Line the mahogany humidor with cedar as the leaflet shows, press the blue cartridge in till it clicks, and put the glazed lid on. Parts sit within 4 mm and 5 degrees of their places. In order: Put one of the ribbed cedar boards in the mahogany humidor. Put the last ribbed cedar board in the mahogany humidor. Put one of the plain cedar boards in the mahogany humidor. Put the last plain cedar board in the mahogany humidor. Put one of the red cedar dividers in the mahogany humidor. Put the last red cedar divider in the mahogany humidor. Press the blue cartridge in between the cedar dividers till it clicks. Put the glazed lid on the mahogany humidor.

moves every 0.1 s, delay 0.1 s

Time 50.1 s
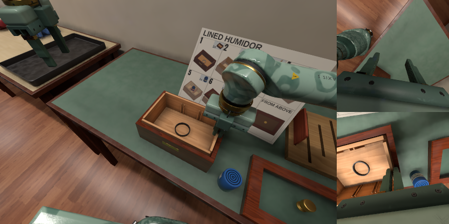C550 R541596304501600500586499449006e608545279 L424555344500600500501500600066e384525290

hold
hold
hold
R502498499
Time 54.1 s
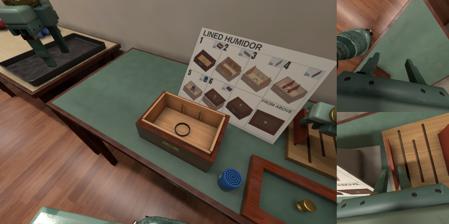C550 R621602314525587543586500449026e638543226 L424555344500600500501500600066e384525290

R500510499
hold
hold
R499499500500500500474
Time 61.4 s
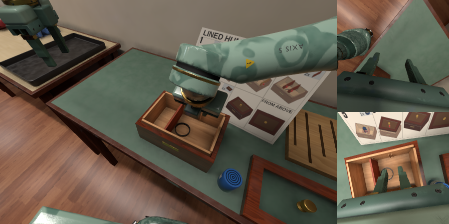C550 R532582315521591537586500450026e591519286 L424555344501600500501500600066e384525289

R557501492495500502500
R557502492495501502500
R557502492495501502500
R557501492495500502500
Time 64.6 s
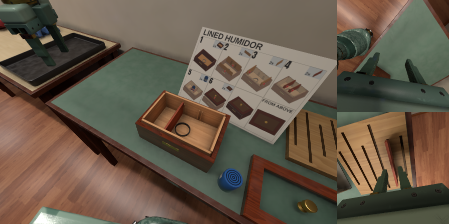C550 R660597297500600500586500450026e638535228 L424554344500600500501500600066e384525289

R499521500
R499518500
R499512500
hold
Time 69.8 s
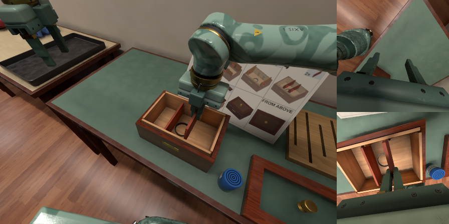C550 R523587314500600500586500449006e591528288 L424554344500600500501500600066e384525289

R499523499
R499524499
R500522499
R500518499500500500500
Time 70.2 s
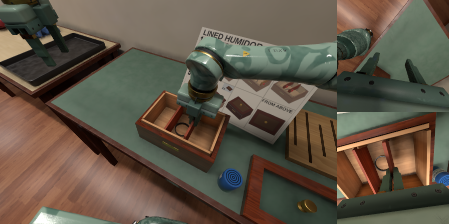C550 R523597314500600500586500449006e591534289 L424554344500600500501500600066e384525289

R500514499
R500507499
hold
hold
R500502499500500500520 L509501494500501500500
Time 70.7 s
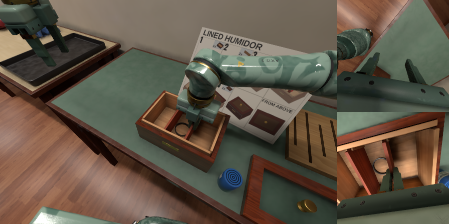C550 R523600314500600500586500449006e591536289 L424554344500600500501500600066e384525290

R500500499 L519503488500502501500
R500490500 L531505482500504501500
R501476499 L541507476500505500500
R505463496499501500500 L546508473500505499500
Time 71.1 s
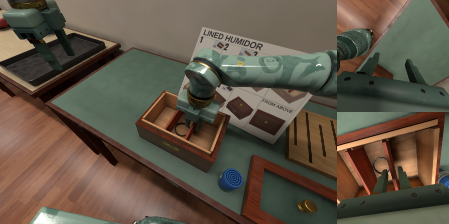C550 R523598314500600500586500449026e591533289 L434556338499600500505500600066e385524291

R511456490498501501505 L548508472500506499500
R523466480496502503500 L548508472500506499500
R535482470495504503504 L549509472499506500500
R543493465494505504500 L550509472499506500500
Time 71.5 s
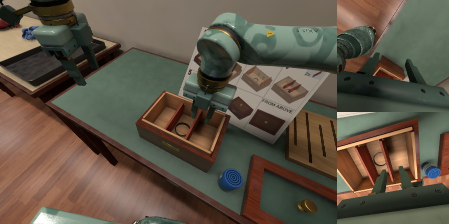C550 R530583308497600497585500447035e602527282 L454560327500600501514500599066e392523297

R544498464493505504504 L549509472500506499500
R544500463492505504500 L548508472500506499500
R543500462492505504505 L547508473499506499500
R543500462493505504500 L548508473499506499500
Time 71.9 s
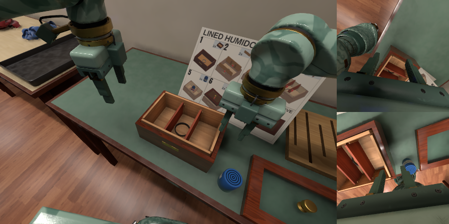C550 R548582292490599488581501441044e621530265 L474564315499600500522500598066e406520305

R543499463493504504504 L548508473500506499500
R543499462493505504500 L548508472500506499500
R543499461493505505504 L548509472500506500500e550502516
R544499461493505505500 L549509472500506500500e552502513
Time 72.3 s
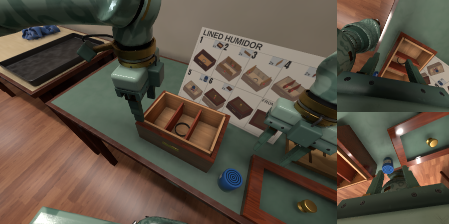C550 R566582276482596480576501435052e635534240 L494568303500600500531500595066e425519312

R543501463493504504503 L549509473500506499500
R539508466494504504500 L549508473500505499500
R534516469495504504500 L549509473499505499500
R526525477496503503500 L550508473499506499500
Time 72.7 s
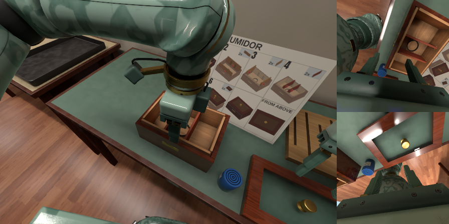C550 R583584262474593474572501430055e639538214 L514572291499600500538500592066e449519314

R517530486497501501500 L549508474500506499500e554509493
R509529493 L548509474500506499500
R504525496499501500504 L547511475500506499500
R501514498500501500500 L540517478500505499500
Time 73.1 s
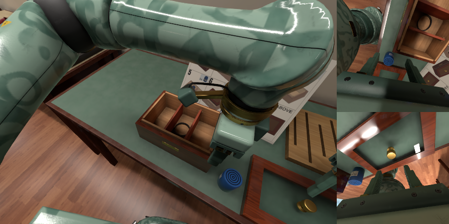C550 R589596256471591471570500429055e638540207 L535576280499600499546501589066e472522309

L531524483500504499500
R500500500500500499497 L520530490
L510532496
R499499500500500500500 L504530498
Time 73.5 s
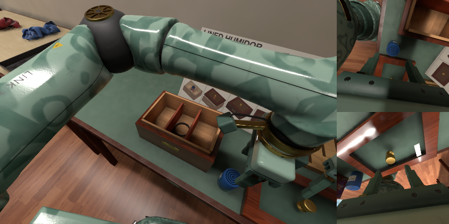C550 R590598256471591471570500429057e638540208 L545585274499600500550501586066e481528306

L501524499
L500514500
R500500499
hold
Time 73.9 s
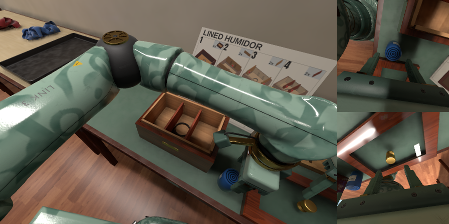C550 R590598256471591471570500429056e638540207 L546595274499600499550501586066e482535306

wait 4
L499499500
hold
hold
hold
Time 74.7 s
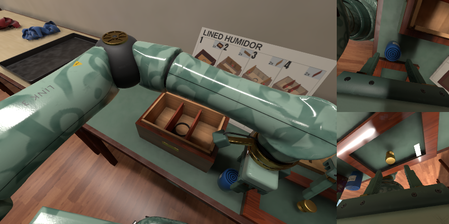C550 R590598256471591471570500428056e638540207 L546595274500600500550501586066e482535306

L499508500
L499517500e499516501
L499523500
L499525500
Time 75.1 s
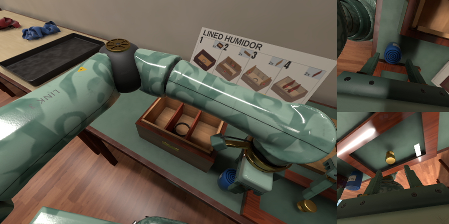C550 R590598256471591471570500428056e638540207 L546601274500600499550501586066e482540306

L499524499
L499520499
L500511499
hold
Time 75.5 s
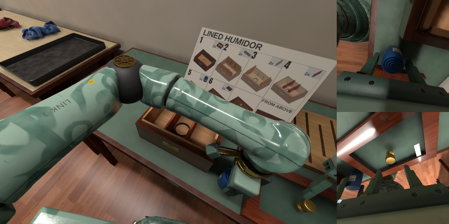C550 R590598256471591471570500429056e638540207 L546610274499600499550501586066e482546306

hold
L499499500500501499460
L499500500500500500460
L500500500500500500460
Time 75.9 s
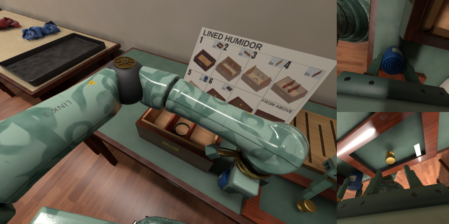C550 R590598256471591471570500429056e638540207 L546610274500600499551501586049e481546306

L500500500501500500490
L500498500500500500490
L500490500500500500490
L500480500
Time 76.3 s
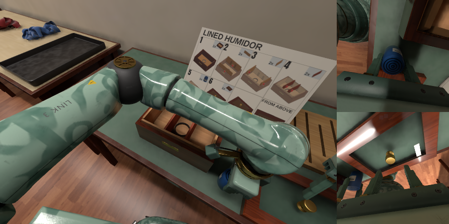C550 R590598256471591471570500429056e638540207 L546608274500600500551500586049e481545306

L499466499
L499455500
L497449504e495466501
L493450508e491470502
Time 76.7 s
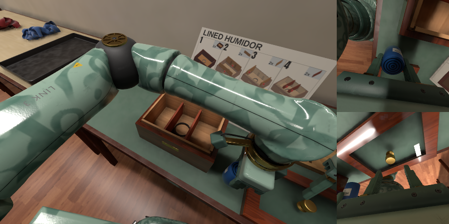C550 R590598256471591471570500428056e638540207 L545591275500600500551500586049e480532306

L486457518e481473506
L479467529e471480510
L473479537
L470489542
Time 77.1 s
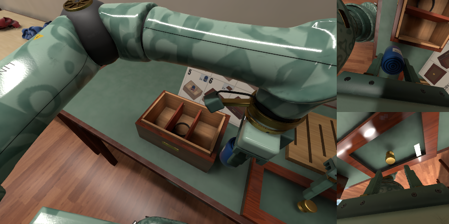C550 R590598256471591471570500428056e638540207 L538576286501600500551500586049e469524310

L469496543
L469499543
L469500543
L470501543
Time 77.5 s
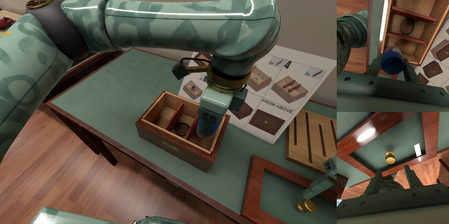C550 R590598256471591471570500428056e638540207 L525575304500600499551500586049e453526315

L472505539
L477511531e478516503
L486516519e488520503
L494518508e495517502
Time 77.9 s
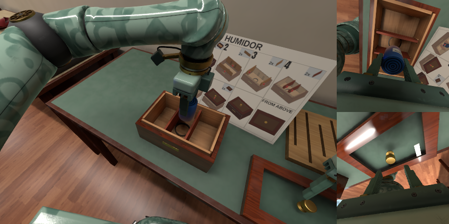C550 R590598256471591471570500428056e638540207 L516580318500600499551500586049e444533317

L499512502
hold
L500500499
hold
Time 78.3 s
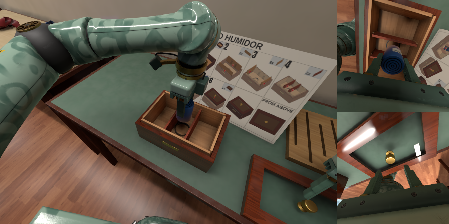C550 R590598256471591471570500428056e638540207 L515583318500600500551500586049e443535317

R500501500 L500501500
R500507501 L500508499
R499514501 L501518499
R499521501 L501527499
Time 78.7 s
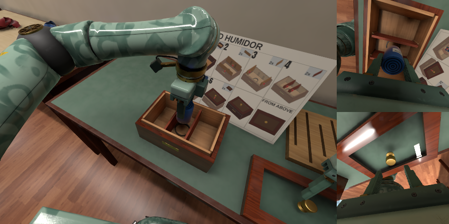C550 R590600256471591471570500429056e638540208 L515585318500600500551500586049e443536317

R500523500 L501531500
R500521500 L500528500
R500517500501500500460 L499522499
R500510500501500500460 L499516499
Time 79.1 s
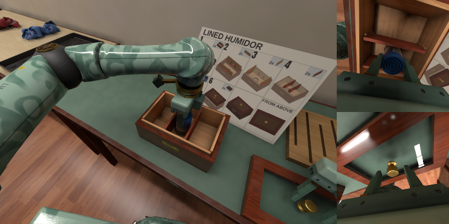C550 R590610256471591471570500429047e638542210 L516598318500600500551500586049e443546316

R500503499500500500460 L500513499
R500500500500500500490 L500512500
R500500500500500500490 L500512499
R499500500500500500490 L500511499
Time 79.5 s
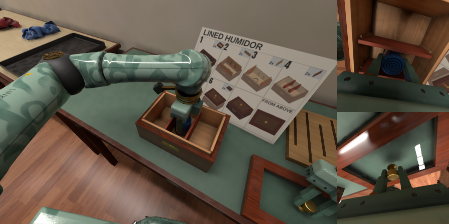C550 R590611257471591471570500429027e639542211 L516603319500600500551500586049e444549316

L500507499
L500502499
L500498499
L500497499
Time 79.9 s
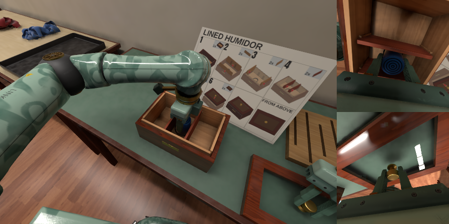C550 R590611256471591471570500429027e638542210 L516603318500600500551500586049e443549316

hold
hold
L500497499500500500517
hold
hold
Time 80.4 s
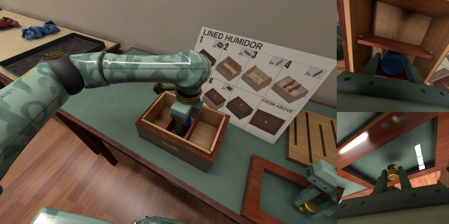C550 R590611256471591471570500429027e638542211 L516602318500600500551500586066e443548316

hold
R500495500 L500495500
R500485500 L500485500
R499470500 L499472500
R498455501 L497459500e499474501
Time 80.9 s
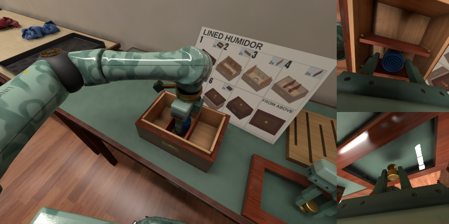C550 R590607256471591471570500429027e638541209 L516598318500600500551500586066e443544316

R494446504 L490455503500502500500
R489445509 L479459508500504500500
R479452515 L466470514500506500500
R469462522e500487544 L458483519499508500500
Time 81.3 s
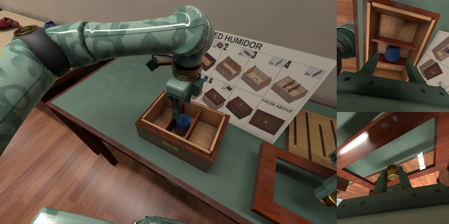C550 R586586259471591472570500428027e639538214 L510580321500600500554499584066e436533317

R462473528e496484553 L453491522499508500500
R459484531 L451494522500508501500
R457492532 L451494522500509501500
R457496533 L452494522500509501500
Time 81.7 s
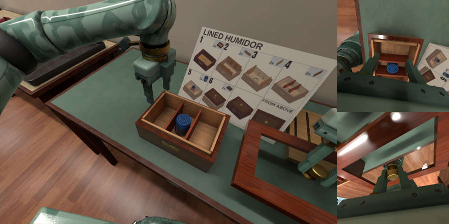C550 R571577271471591471570499428027e636533238 L490576330500600500564500577066e419534313

R456498534 L451494522500508500500
R457499534 L452494522500508500500
R457499534 L452494522500508501500e475507488
R457498534 L452494521500508501500
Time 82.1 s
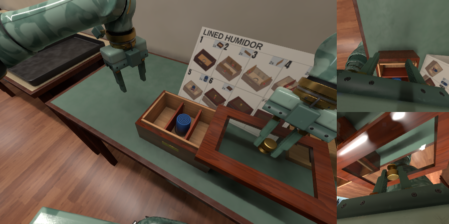C550 R555577284471591471570499428027e628532256 L473574339501600500572500569066e408536309

R458498534 L459496518501507500500
R457498535 L469496513501506500500
R457499535 L482498508
R458499534 L493499503500501501500
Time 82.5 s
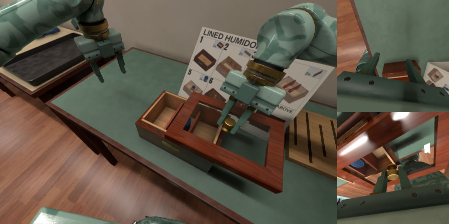C550 R535577301471591471570499429027e608531278 L455572348501600500580500561066e400538305

R459501533 L498499500
R460502531
R468507525
R481513515
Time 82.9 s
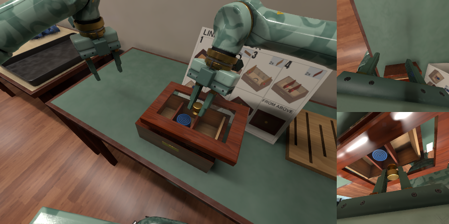C550 R518578314471591471570499429027e591531288 L453572348500600500580500560066e400538304

R493513507
R499506502
hold
hold
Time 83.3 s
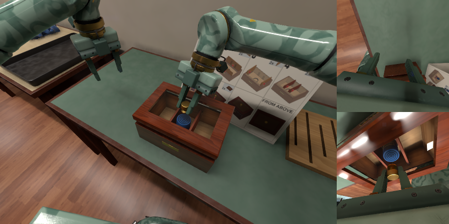C550 R514583317471591471570500429027e588534290 L454572348500600500580500560066e400538304

hold
R501498500
hold
R501498499 L501499498
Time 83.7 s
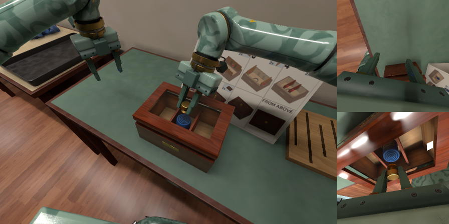C550 R514583317471591471570500429027e588534289 L454572348500600500580500560066e400538305

hold
hold
hold
R500499499500501500500
R500502499
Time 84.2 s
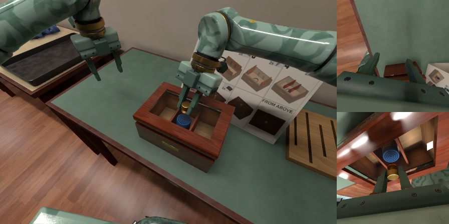C550 R515583317471591471570500429027e589534289 L454572348500600500580500560066e400538305

R500505499
R500507499
R500508499
R500508499
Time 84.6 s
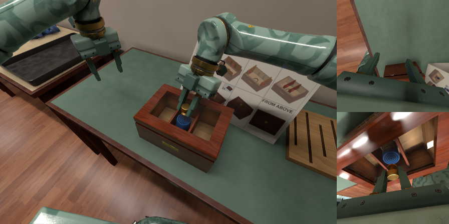C550 R515586317471591472569500428027e589536289 L454572348500600500580500560066e400538305

hold
R500501499
hold
hold
R500503499500500499533
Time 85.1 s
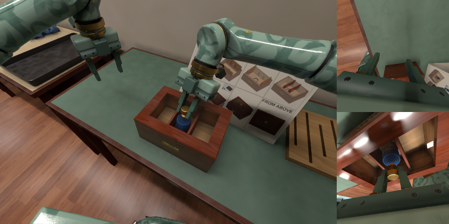C550 R515588317470591472569500428027e589537290 L454572348500600500580500560066e400538305

hold
hold
hold
R500494499
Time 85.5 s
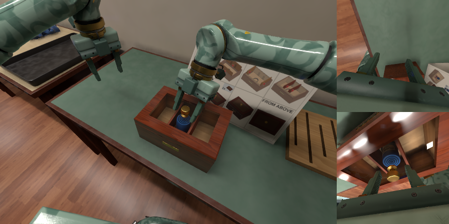C550 R515588317471591472569499428060e589537290 L454572348500600500580500560066e400538305

R500484499
R501470498
R503457496
R509454488
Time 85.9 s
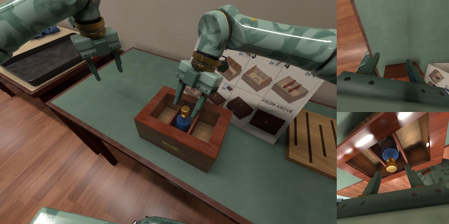C550 R515577316471591472569500428060e589530289 L454572348500600500580500560066e400538305

R518461476
R522472471
R519483475
R512491483
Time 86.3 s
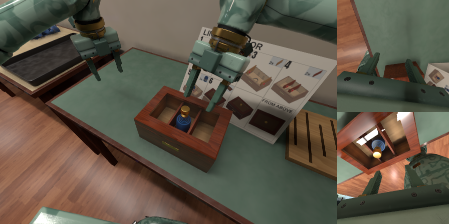C550 R522564307471592472569500428060e599524283 L454572348500600500580500560066e400538305

hold
R501499498
hold
hold
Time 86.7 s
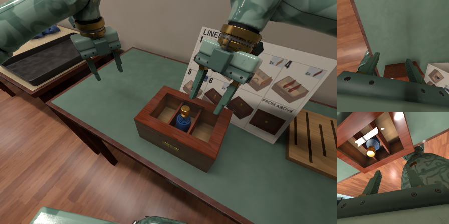C550 R524563305471591472569500428060e601524282 L454572348500600500580500560066e400538305

hold
hold
hold
hold
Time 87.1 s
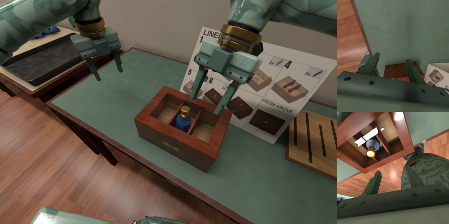C550 R524563305471591472569499428060e600524282 L454572348500600500580500560066e400538305

hold
hold
